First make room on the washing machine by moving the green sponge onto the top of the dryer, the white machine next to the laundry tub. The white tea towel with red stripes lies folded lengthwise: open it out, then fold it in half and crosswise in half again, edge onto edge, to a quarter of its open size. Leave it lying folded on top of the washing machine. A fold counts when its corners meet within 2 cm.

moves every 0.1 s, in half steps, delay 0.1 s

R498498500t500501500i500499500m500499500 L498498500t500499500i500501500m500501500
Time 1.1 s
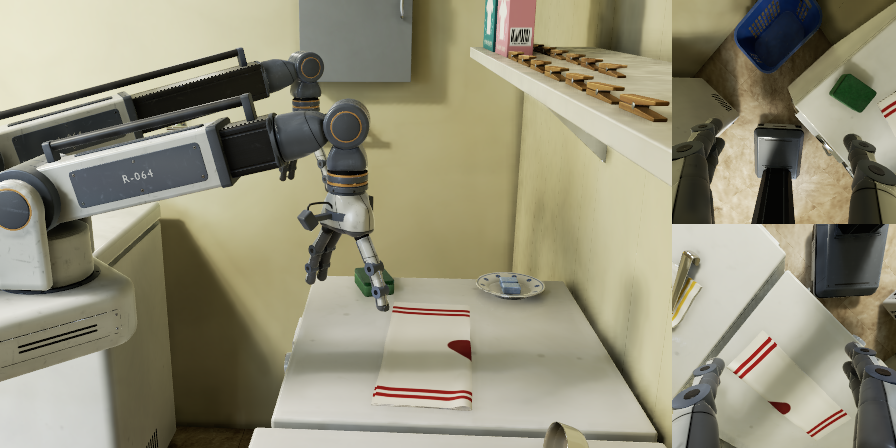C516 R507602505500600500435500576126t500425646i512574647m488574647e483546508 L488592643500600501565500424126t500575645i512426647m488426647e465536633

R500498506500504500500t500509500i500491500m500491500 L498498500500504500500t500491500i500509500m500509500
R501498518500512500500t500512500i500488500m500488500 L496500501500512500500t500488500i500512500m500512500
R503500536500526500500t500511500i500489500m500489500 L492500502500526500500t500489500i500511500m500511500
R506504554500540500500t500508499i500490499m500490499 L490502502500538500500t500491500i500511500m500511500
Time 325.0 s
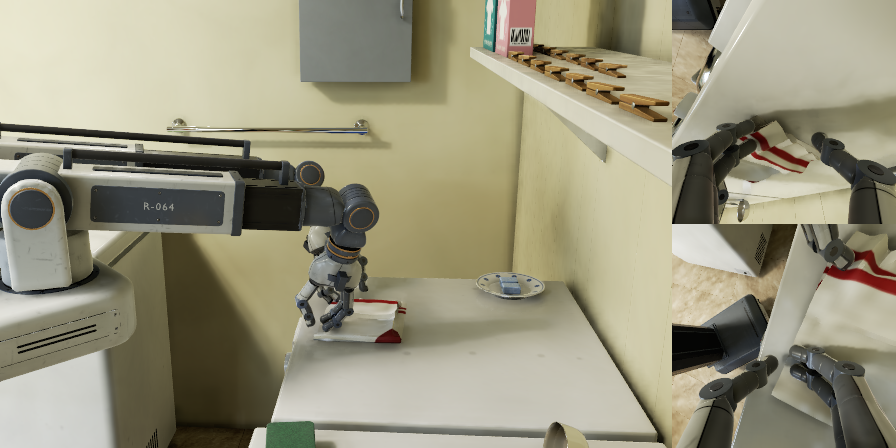C516 R495640560472593522594521527012t500485645i512514647m488514646e488579540 L509639598534587464579495561060t500539646i512461647m488462646e464583614

L499496504
L494488501
L488480501i500501500
L480476503i500496500
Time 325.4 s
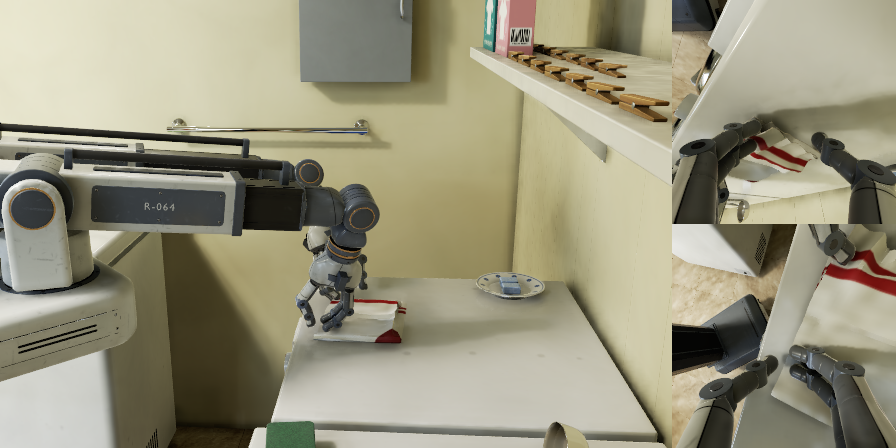C516 R496640560472593522594521527011t500485645i512514647m488513646e488579540 L509638598535587464579494561057t500539646i512468647m488462646e464583614

L476478504i500495500
Rm500507503 L480482503i500495500
L486488502
L492494500
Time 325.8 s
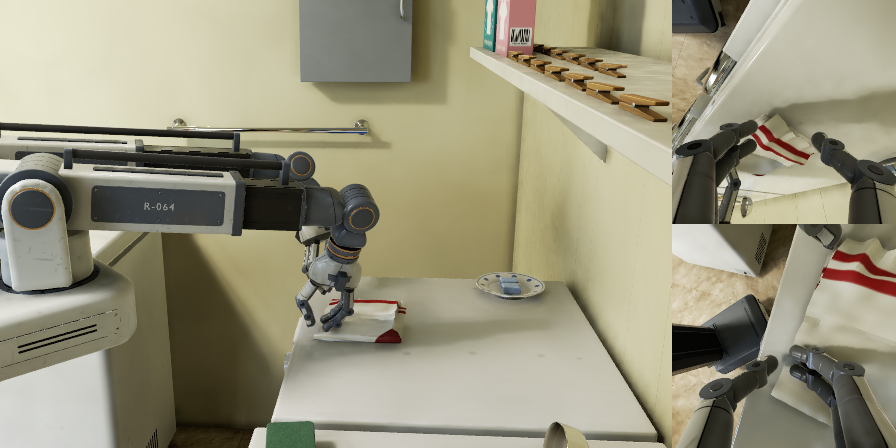C516 R496640560472593522594521527011t500485645i512514647m488513646e488579540 L505634599535587465579493561059t500539646i512463647m488462646e459579614

hold
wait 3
R498498500 L498496500
R498492500
R500482500m500507502 L498494500500498500500
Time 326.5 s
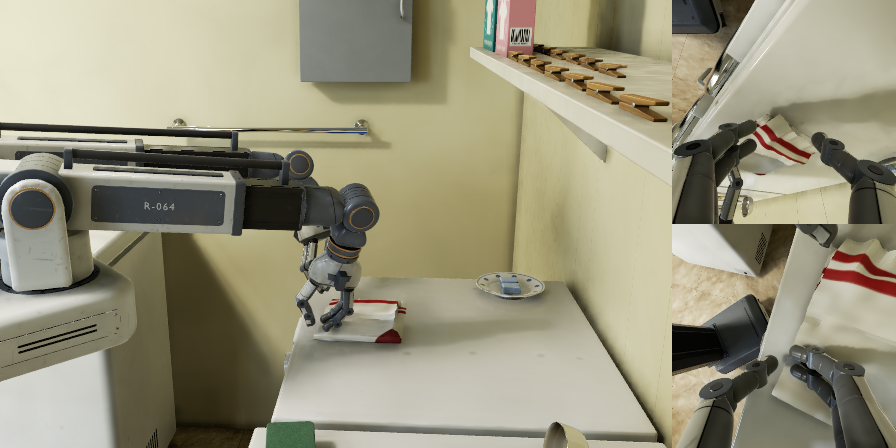C516 R495639560472593522594521527013t500485645i512514647m488516648e488579540 L504634599535587464579493561059t500539646i512462647m488462646e459579614

R501474496 L496492499498494500500t500504500i500496500m500496500
R505470488m500500499 L488492495498486500500t500508500i500492500m500492500
R511468479m500495498 L479494491499478502500
R517468471m500494498 L472496488497470503500
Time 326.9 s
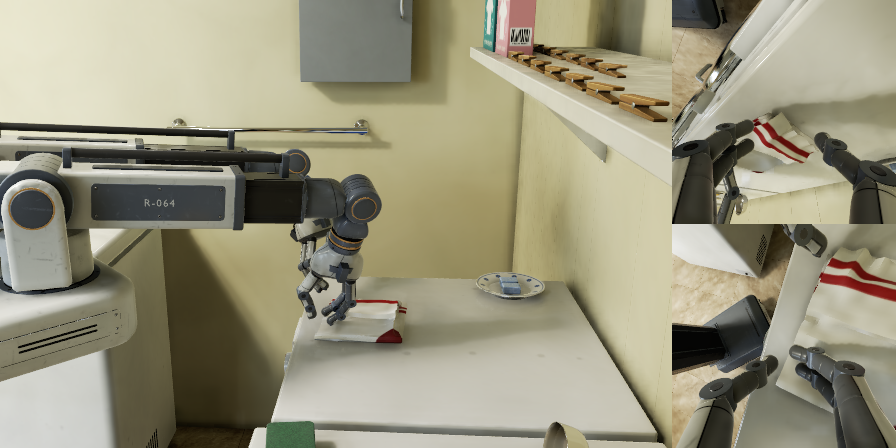C516 R497634558472593522594521527014t500485645i512514647m488519648e489574539 L502633598537587467573495568071t500545646i512457647m488457646e455578612

R520468466 L472498487496464501500
R520468466 L470498487497462503500
R520466466 L467498486497464503500
R520468466 L470498487497464503500
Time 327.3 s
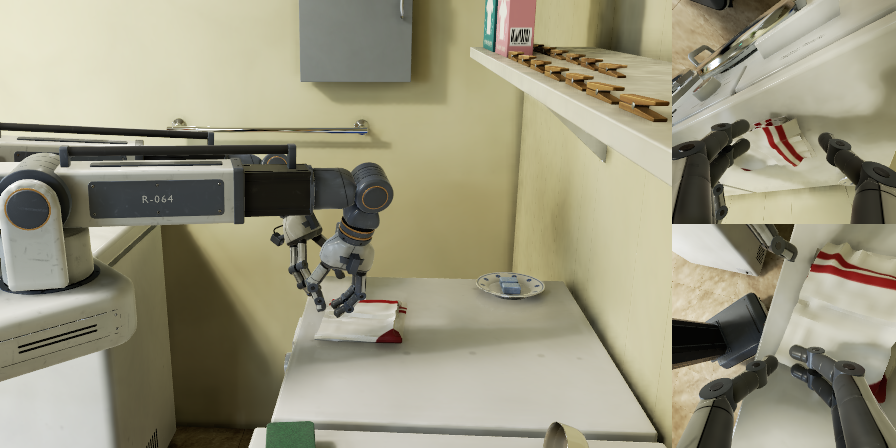C516 R502627551472593523594521527012t500485645i512514647m488514647e494569533 L497633596544587475553498585075t500547646i512455647m488455646e445578605

R521468468 L470498487497464503500
R516474475 L477496489499472502500
R510482483 L484498494498482500500
R504490491 L491498498
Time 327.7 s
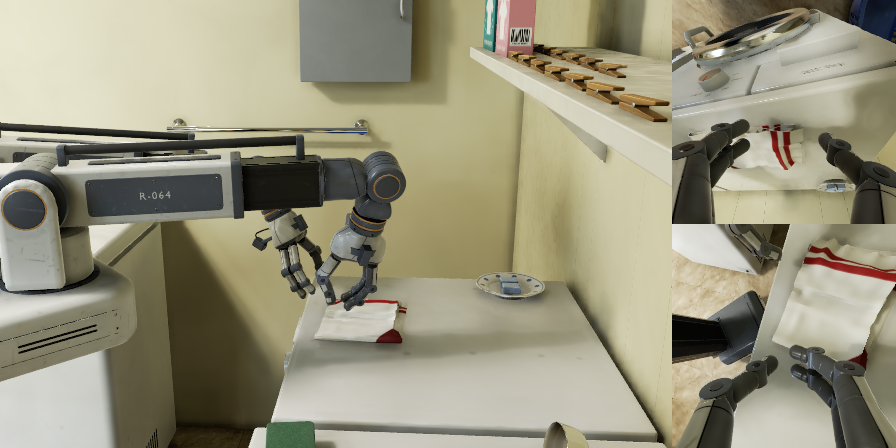C516 R505622545472593523594521527012t500485645i512514647m488514647e497565529 L492633594547587483534500594075t500547646i512455647m488455646e439577600

L496498499500496500500
hold
hold
L502498500503506505500t500496500i500504500m500505500
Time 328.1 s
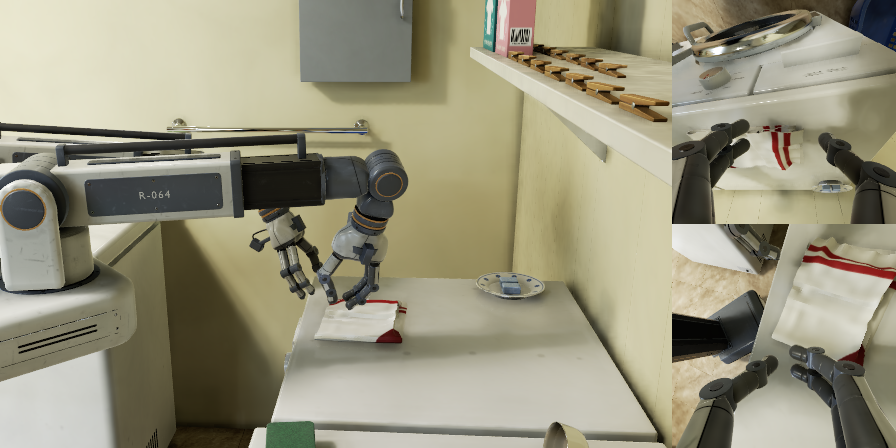C516 R506622545472593523594521527012t500485645i512514647m488514647e498565528 L492633594547587484532500595075t500547646i512455647m488455646e438577599

L506498500507512511500t500488500i500512500m500512500
L512498499512518515500m500512500
L516498496515522519500t500489500i500512500m500512500
L517498496516524521500t500496500i500503500m500503500
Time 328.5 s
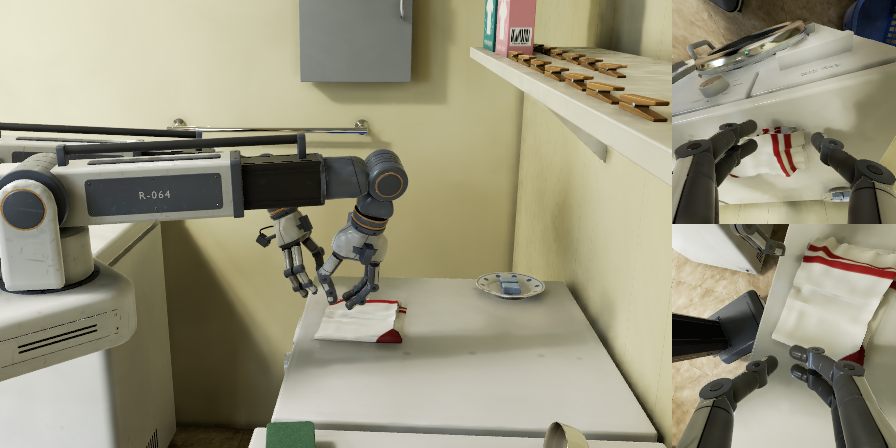C516 R506622545472593522594521527012t500485645i512514647m488514647e498565528 L494633594538591485541498591055t500537646i512465647m488465646e444576599

L517500496516524521500t500496499i500503500m500503500
L516500496516524523500t500497500i500503500m500503500
L516500496516524523500t500495500i500505500m500505500
L516500498516524523500t500495500i500505500
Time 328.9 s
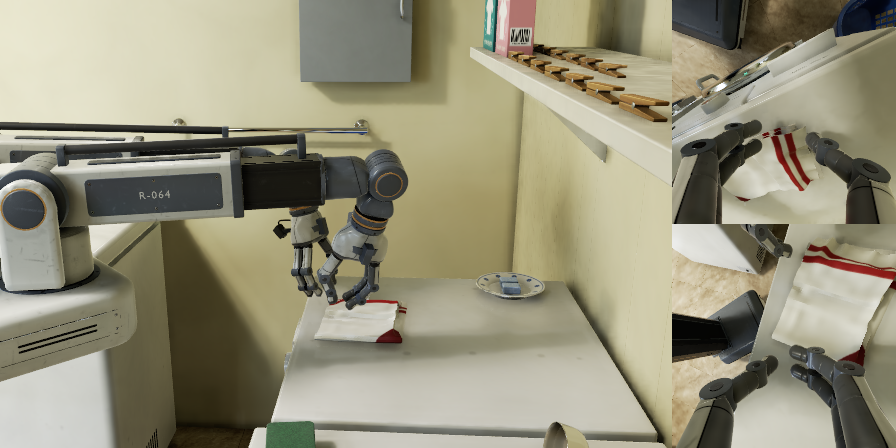C516 R506622545472593522594521527012t500485645i512514647m488514647e498565529 L497633593518598492559496581044t500531646i512470647m488470646e461573595

L518500498516524521500t500498500i500502500m500501500
L517498496516524521500t500495499i500505499m500504500
L515500494516524521500t500498500i500502500m500501500
L513504495515522519500t500495499i500504499m500503499
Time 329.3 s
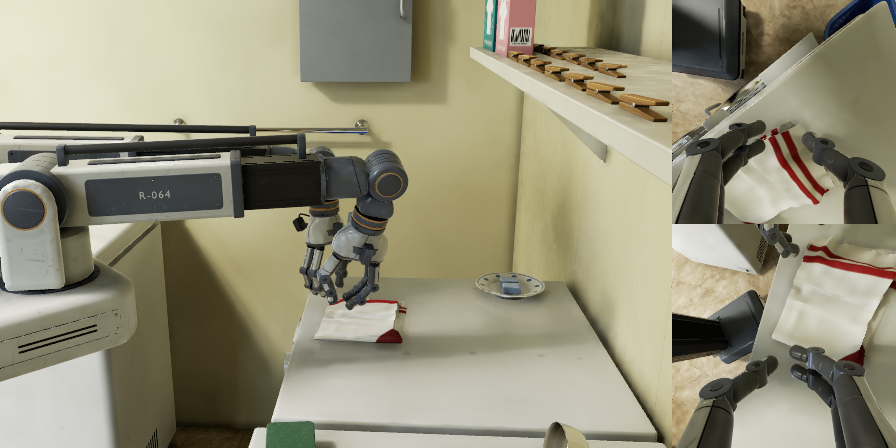C516 R506622545472593522594521527012t500485645i512514647m488514647e498565529 L501634592504600500571497570037t500527645i512473646m488473646e471572591

L512508497512518515500t500501500i500499500m500500501
L506514499507510511500i500499500
L500518500m500499501
L498520500
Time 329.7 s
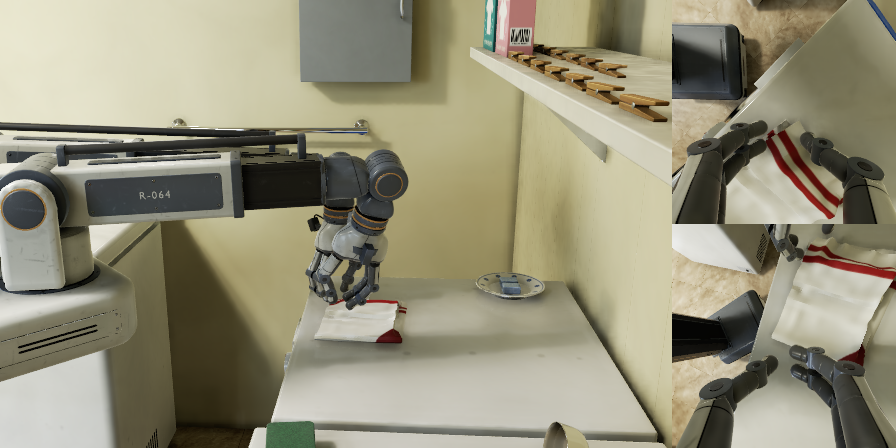C516 R506622545472593522594521527012t500485645i512514647m488514647e498565529 L503637592494600507578500562036t500526645i512474646m488473647e481574587

L498520500
L498514499
L498508499
L498504500
